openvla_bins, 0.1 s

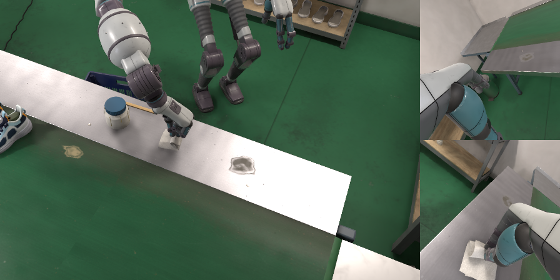R -115 -24 1450, -16 57 81, 94 35 -5, 0, tips 19 48 154, 26 65 155, 9 56 78. L 222 -375 1474, -4 60 80, -37 -75 55, 119, tips 22 14 152, 30 -130 154, 6 -130 154. Camera 1997, 4 -60 -80

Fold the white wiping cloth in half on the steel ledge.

135 126 123 128 128 128 1 128 128 128 128 128 128 128 128 128 128 128 128 128 128 128 255 128 128 128 128 128 128 128 128 128
